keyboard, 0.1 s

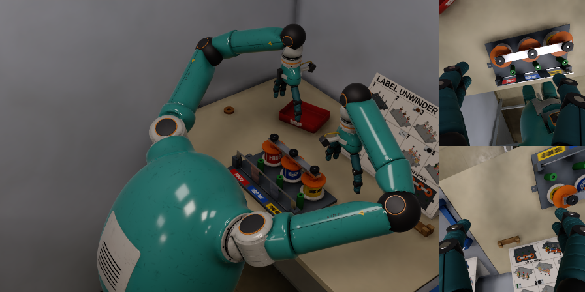R 314 993 1123, 0 100 0, -31 0 95, 124, tips 0 -71 146, 12 70 147, -12 70 147. L 194 988 1434, 0 100 0, 32 0 -95, 123, tips 0 71 146, 12 -69 147, -12 -69 147. Base. Camera 2104, -1 63 78, 100 2 0

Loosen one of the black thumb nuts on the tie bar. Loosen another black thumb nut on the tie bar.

R> a3 f7 w13 e10 x20 thumb 0 1 -1 index 0 -2 -1 middle 0 -2 -1 L> a3 f10 w2 e10 x19 thumb 0 -2 0 index 0 3 0 middle 0 3 0
